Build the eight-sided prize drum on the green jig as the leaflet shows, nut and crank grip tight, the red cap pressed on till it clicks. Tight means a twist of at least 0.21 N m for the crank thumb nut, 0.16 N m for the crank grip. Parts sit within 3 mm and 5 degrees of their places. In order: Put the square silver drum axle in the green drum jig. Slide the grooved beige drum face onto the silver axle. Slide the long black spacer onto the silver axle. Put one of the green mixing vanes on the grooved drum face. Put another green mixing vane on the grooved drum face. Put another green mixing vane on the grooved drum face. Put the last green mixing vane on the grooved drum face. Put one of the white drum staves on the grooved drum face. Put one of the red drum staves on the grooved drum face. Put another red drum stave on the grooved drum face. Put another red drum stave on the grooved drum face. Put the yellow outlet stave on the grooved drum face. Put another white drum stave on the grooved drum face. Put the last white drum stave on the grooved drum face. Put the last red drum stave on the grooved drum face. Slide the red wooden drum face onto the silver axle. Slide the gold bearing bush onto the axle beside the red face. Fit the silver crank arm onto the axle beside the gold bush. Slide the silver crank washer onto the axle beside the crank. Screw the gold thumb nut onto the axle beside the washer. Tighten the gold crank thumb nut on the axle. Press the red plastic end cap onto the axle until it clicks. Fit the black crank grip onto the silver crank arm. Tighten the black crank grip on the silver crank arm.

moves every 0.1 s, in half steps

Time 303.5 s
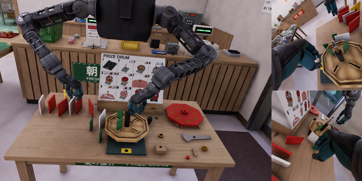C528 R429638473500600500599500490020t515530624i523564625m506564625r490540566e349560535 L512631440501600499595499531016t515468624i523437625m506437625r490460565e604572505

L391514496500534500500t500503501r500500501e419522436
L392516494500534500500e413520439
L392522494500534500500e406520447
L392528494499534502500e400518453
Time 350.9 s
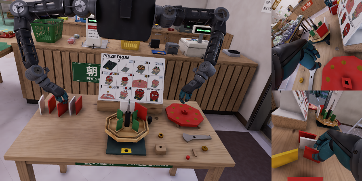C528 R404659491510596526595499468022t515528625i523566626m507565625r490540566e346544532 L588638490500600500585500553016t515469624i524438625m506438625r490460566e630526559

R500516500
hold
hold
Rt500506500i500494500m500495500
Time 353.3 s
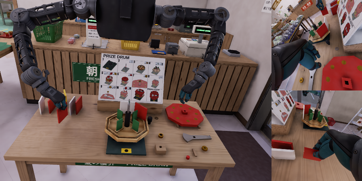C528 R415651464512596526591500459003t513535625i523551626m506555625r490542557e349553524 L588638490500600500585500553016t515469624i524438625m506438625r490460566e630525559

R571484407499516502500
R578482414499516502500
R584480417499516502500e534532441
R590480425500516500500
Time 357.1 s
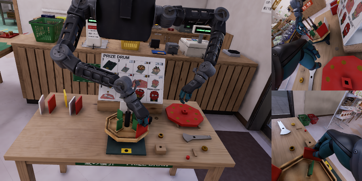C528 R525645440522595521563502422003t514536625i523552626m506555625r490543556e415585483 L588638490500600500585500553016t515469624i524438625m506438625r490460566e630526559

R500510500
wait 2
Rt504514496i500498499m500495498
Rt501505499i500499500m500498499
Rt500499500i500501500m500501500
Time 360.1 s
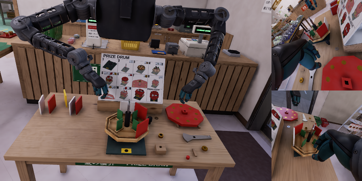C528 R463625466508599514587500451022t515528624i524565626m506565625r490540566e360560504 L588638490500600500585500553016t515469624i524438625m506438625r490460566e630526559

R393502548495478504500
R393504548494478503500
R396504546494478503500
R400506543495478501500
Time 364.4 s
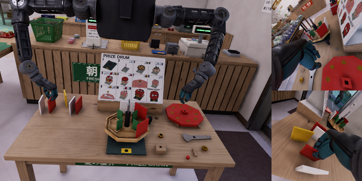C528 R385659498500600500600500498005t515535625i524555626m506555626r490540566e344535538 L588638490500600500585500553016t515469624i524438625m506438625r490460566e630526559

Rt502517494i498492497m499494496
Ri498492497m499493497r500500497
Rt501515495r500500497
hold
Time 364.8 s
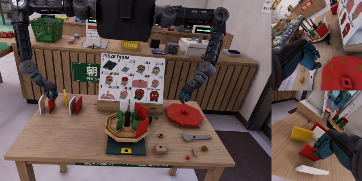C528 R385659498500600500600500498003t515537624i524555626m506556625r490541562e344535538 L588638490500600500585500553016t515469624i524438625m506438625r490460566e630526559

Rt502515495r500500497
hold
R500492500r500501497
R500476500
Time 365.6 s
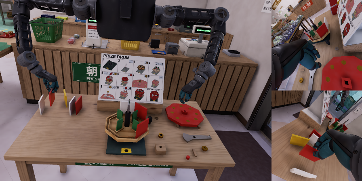C528 R389643498500600499599500512003t515537624i524554626m506556625r490542556e344527544 L587638490500600500585500553016t515469624i524438625m506438625r490460566e630526559

R559438491501442498500
R571454486501438498500
R578466486501436498500
R583476486500436500500
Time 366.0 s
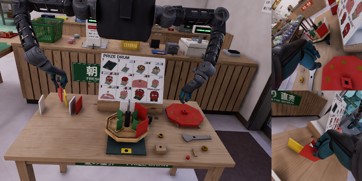C528 R403634495501600500585499553003t515537624i524554626m506556625r490542556e344531539 L588638490500600500585500553016t515469624i524438625m506438625r490460566e630526559

R584484487502436501500
R587488486503436499500
R585492485501436498500e528564405
R585494485500438500500e540566401
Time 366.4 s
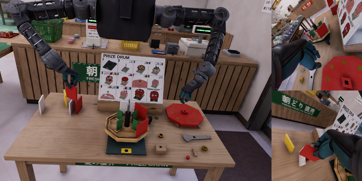C528 R420632493501600500553499585003t515537624i524554626m506556625r490542556e348544522 L588638490500600500585500553016t515469624i524438625m506438625r490460566e630526559

R585496485500438500500e552564396
R589498487503438499500
R587500486502436501500
R585502485500436500500
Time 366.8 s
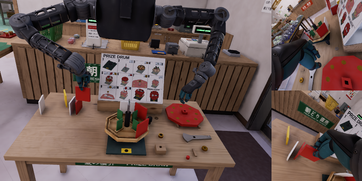C528 R438632490500600501511499599003t515537624i524554626m506556625r490542556e360557501 L588638490500600500585500553016t515469624i524438625m506438625r490460566e630526559

R586502483500438500500
R586504483500438500500
R586504483500438500500
R585506485500436500500e617522427
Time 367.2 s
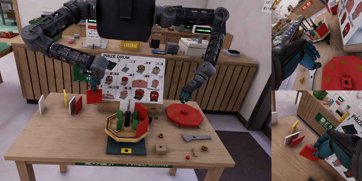C528 R456633487500600502467498594003t515537624i524554626m506556625r490542556e381566484 L588638490500600500585500553016t515469624i524438625m506438625r490460566e630526559

R586510483500438500500e624500427
R589512478500438500500e634474426
R589518471500448500500e633470439
R587526466500466500500e621488464
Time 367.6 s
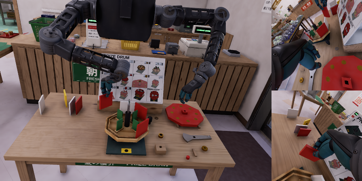C528 R474636482498600502433498574003t515537624i524554626m506556625r490542556e407563470 L588638490500600500585500553016t515469624i524438625m506438625r490460566e630525559

R575532467500482500500
R552528475
R526518483
R507508492
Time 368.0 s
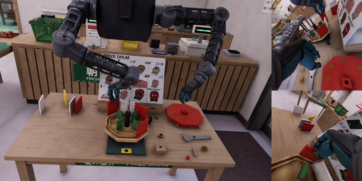C528 R483641478498600502429497571003t515537624i524554626m506556625r490542556e421565469 L588638490500600500585500553016t515469624i524438625m506438625r490460566e630525559

R501502498
hold
hold
R503504495m500492496r500501500
R507508492
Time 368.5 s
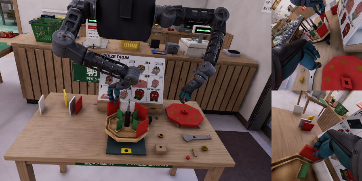C528 R483641478498600501429498571003t515537624i524554626m506556625r490543556e422565469 L588638490500600500585500553016t515469624i524438625m506438625r490460566e630525559

R510510492502500501500
R509510493
R504506493
R502504497
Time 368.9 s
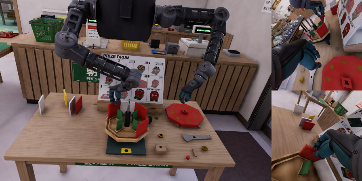C528 R485643476498600502429497571003t515537624i524554626m507555625r490543556e424566469 L588638490500600500585500553016t515469624i524438625m506438625r490460566e630525559

R500504500
R500506500
R500510500
R500512500
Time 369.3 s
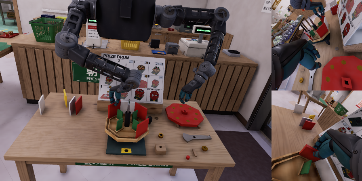C528 R485644476498600502429497571003t515537624i524554626m507555625r490543556e425566469 L588638490500600500585500553016t515469624i524438625m506438625r490460566e630525559

R500512500
R500510500
hold
hold
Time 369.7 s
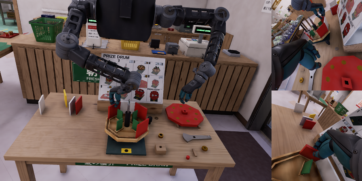C528 R485646476498600502429497571003t515537624i524554626m507555625r490543556e425567470 L588638490500600500585500553016t515469624i524438625m506438625r490460566e630525559

hold
Rt501507498i499496499m499496498
Rt499500500i500499500m500499500
Rt500498500i500502500m500502500
Rt500496500i500504500m500504500
Rt500492500i501509499m500510500r500499502
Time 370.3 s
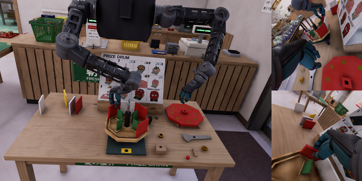C528 R485646476498600502429497571010t515533625i524557626m506559625r490543556e425567470 L588638490500600500585500553016t515469624i524438625m506438625r490460566e630525559

Ri500511500r500498506
Rt500496500i499507500m500505500r500497507
Rr500498506
Rr500499504
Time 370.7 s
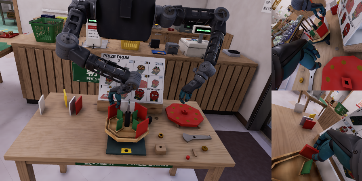C528 R485646476498600502429497571023t514528625i524566626m506565625r490540563e425567470 L588638490500600500585500553016t515469624i524438625m506438625r490460566e630525559

Rr500500503
R500494500
R500480500
R495462501500502500500
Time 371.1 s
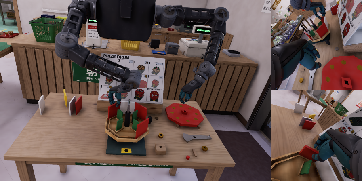C528 R485644476498600502429497571023t515528625i524566626m506565625r490540566e425567470 L588638490500600500585500553016t515469624i524438625m506438625r490460566e630525559

R484448507
R465448516500512500500
R441462530500528500500e416482501
R421478539500544500500
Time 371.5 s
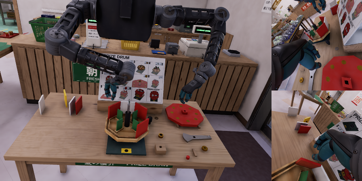C528 R478635479499600502436498577023t515528625i524566626m506565625r490540566e414563469 L588638490500600500585500553016t515469624i524438625m506438625r490460566e630526559

R415486543500554500500
R415492543500558500500
R417496542500560500500
R417498542500560500500
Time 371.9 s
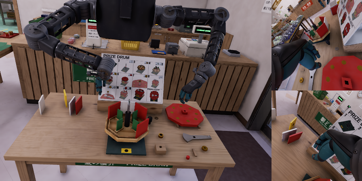C528 R461633488499600501471499596023t515528625i524566626m506565625r490540566e388562477 L588638490500600500585500553016t515469624i524438625m506438625r490460566e630526559

R415500543500560500500
R415502543500560500500e385468590
R416502544500560500500
R417504542500560500500
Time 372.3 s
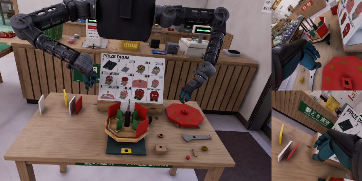C528 R444633496500600501513499599023t515528625i524566626m506565625r490540566e365556494 L588638490500600500585500553016t515469624i524438625m506438625r490460566e630525559

R416506544500562500500
R415506543500562500500
R416506541500560500500
R417510542500560500500
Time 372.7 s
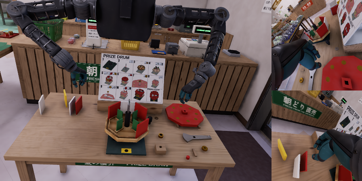C528 R425635505500600501558499582023t515528625i524566626m506565625r490540566e349545520 L588638490500600500585500553016t515469624i524438625m506438625r490460566e630525559

R417512542500560500500
R416518544500558500500
R415524543497558501500
R424536539499548502500
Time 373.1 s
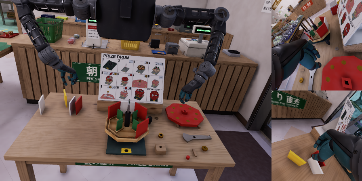C528 R407639514500600500586500551023t515528625i524566626m506565625r490540566e344530542 L588638490500600500585500553016t515469624i524438625m506438625r490460566e630525559

R436550534500530500500e500484535
R457556521500514500500
R478548510
R492532505
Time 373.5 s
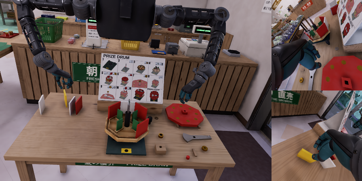C528 R400649517500600500591500542023t515528625i524566626m506565625r490540566e344529545 L588638490500600500585500553016t515469624i524438625m506438625r490460566e630525559

hold
R500504500
hold
hold
R500510500
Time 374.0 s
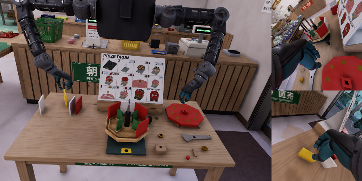C528 R400650517500600500590500543023t515528625i524566626m506565625r490540566e344530544 L588638490500600500585500553016t515469624i524438625m506438625r490460566e630525559

R500522500
R500534500
R500536500
R500534500
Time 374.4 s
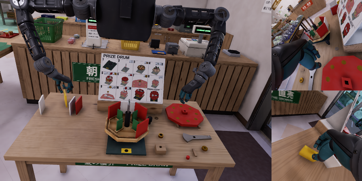C528 R400657517500600500590500543023t515528625i524566626m506565625r490540566e344534539 L588638490500600500585500553016t515469624i524438625m506438625r490460566e630525559

R500526500
R500516500
hold
hold
Rt500506500i500494500m500495500
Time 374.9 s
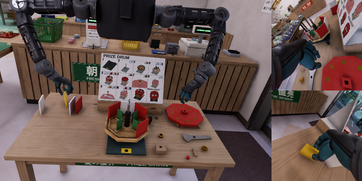C528 R400660517500600500590500543023t515528625i524566626m506565625r490540566e344536537 L588638490500600500585500553016t515469624i524438625m506438625r490460566e630525559

hold
Rt500506500i500493500m500495500
Rt500506500i500493500m500495500
Rt500505500i500493500m500495500
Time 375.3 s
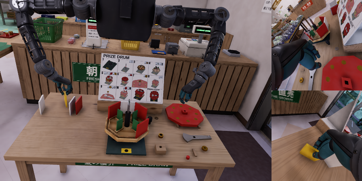C528 R400659517500600500590500543009t515535625i524558626m506559625r490540566e344536537 L588638490500600500585500553016t515469624i524438625m506438625r490460566e630525559

Rt500506500i500493500m500495500
Rt500501499i500498499m500495500
Rt501505498i499495498m500499499
Rt501511497i498493497m499497498r500500499
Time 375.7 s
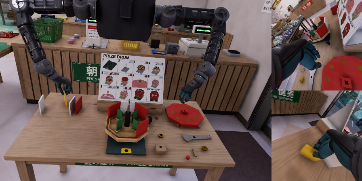C528 R400659517500600500590500543005t515535625i524554627m507555626r490540566e344536537 L588638490500600500585500553016t515469624i524438625m506438625r490460566e630525559

Rt502518494i499494497m499496497r500500497
Rt504520494i499495498m499494497
Rm500493497r500500497
R500492500t504518494i499495498r500500497
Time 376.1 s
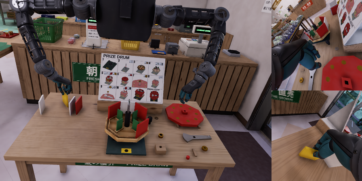C528 R400659517500600500590500543003t513536625i524551626m506556625r490540563e344536537 L588638490500600500585500553016t515469624i524438625m506438625r490460566e630525559

R500478500
R503456495500502500500r500500497
R504430489500504500500
R512416472500512500500t505518494i498495497m499493496r500501497
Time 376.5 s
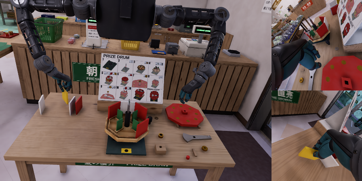C528 R400653517500600500591500542003t513536625i524551626m507556626r490540559e344531542 L588638490500600500585500553016t515469624i524438625m506438625r490460566e630525559

R523418453500524500500
R539430434500536500500
R550446423500544500500r500501499
R555460419500548500500
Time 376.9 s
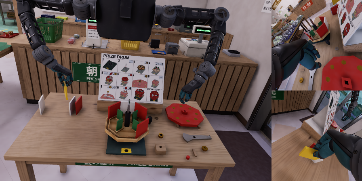C528 R407636505499600500598501520003t513536625i524551626m506556625r490541557e344527547 L588638490500600500585500553016t515469624i524438625m506438625r490460566e630525559

R556472421501546498500
R554480427498542499500t505518494r500501499
R552486435498540499500
R548490442498536499500
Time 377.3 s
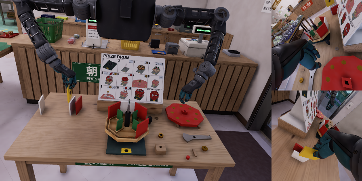C528 R418632490500600500599500490003t513536625i524551626m506556625r490543556e344530541 L588638490500600500585500553016t515469624i524438625m506438625r490460566e630525559

R543492446500532500500
R541494450500530500500
R539494453500528500500
R538496460500526500500
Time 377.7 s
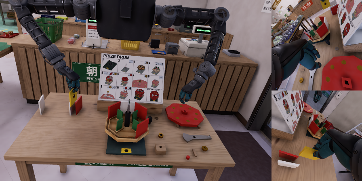C528 R427630480500600500595500469003t513536625i524551626m506556625r490543556e345535534 L588638490500600500585500553016t515469624i524438625m506438625r490460566e630525559

R537496461500526500500
R537496461498526499500
R538496460498526499500
R538498460500528500500
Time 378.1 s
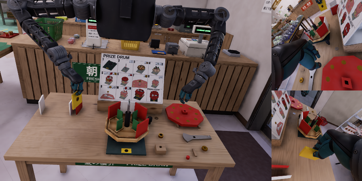C528 R434630472500600500588500453003t513536625i524551626m506556625r490543556e346540527 L588638490500600500585500553016t515469624i524438625m506438625r490460566e630525559

R540500459500528500500
R543500454500530500500t506519493e519532448
R548498449500532500500e525536442
R557498443500538500500e530544437
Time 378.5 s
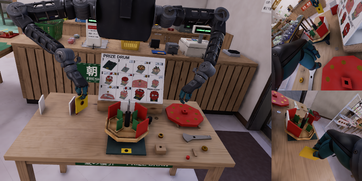C528 R443630463500600500577500436003t514536625i524552626m506556625r490543556e350547517 L588638490500600500585500553016t515469624i524438625m506438625r490460566e630526559

R564500442500542500500
R571500435498544499500
R578500430498548499500
R583502426500552500500
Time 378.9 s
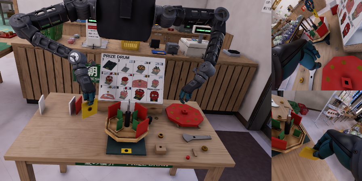C528 R457630450501600500554500416003t514536625i524552626m506555625r490543556e361559502 L588638490500600500585500553016t515469624i524438625m506438625r490460566e630526559

R588504429500552500500
R589504432500552500500e607558424
R590506434498552499500e618552430
R591508435497552501500e627546438
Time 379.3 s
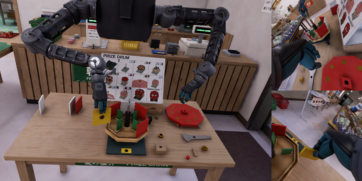C528 R475630436502600500520500402003t514536625i524552626m506555625r490543556e382571487 L588638490500600500585500553016t515469624i524438625m506438625r490460566e630526559

R594512442499548502500e634542449
R597514450500540500500e633530460
R596518459500530500500
R588526477499520502500
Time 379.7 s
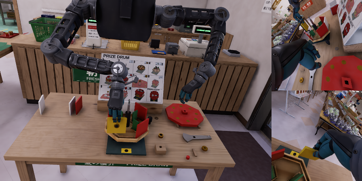C528 R495633425502600500491500400003t514536625i524552626m506555625r490543556e409578478 L588638490500600500585500553016t515469624i524438625m506438625r490460566e630525559

R576532501
R552534519
R525530524
R507520520
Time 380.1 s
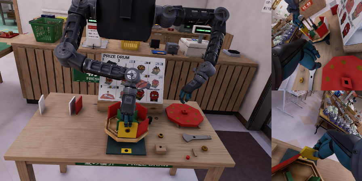C528 R506639427501600500487500401003t514536625i524552626m506555625r490543556e421582479 L588638490500600500585500553016t515469624i524438625m506438625r490460566e630526559

R503510511
hold
hold
hold
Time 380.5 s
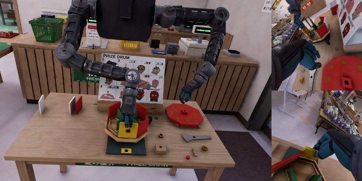C528 R506641429501600500487500401003t514536625i524552626m506555625r490543556e421582480 L588638490500600500585500553016t515469624i524438625m506438625r490460566e630526559

R499504506501500498500
R498508511
R499512513499500497500
R500510512e496500500
